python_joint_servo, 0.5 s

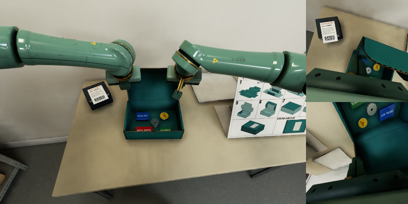R joints 89 27 -91 99 -154 100 51, 555 -109 214, 45 -7 -89, 13 99 -2, 2. L joints 104 24 -110 99 91 -84 114, 553 107 214, 44 8 -89, 14 -99 -2, 2. Torso joints 357. Base. Head 0 50. Camera 136 1 609, 64 0 -77, 0 -100 0
right.servo_j([1.552, 0.477, -1.592, 1.728, -2.695, 1.744, 0.887])
right.gripper.move(0.002)
left.servo_j([1.807, 0.423, -1.921, 1.728, 1.582, -1.471, 1.992])
left.gripper.move(0.002)
torso.move(0.357)
base.move(0.000, 0.000, 0.000)
head.move(0.001, 0.873)

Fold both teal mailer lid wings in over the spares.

right.servo_j([1.596, 0.439, -1.653, 1.696, -2.663, 1.740, 0.980])
right.gripper.move(0.000)
left.servo_j([1.814, 0.382, -1.932, 1.699, 1.612, -1.505, 2.074])
left.gripper.move(0.000)
torso.move(0.358)
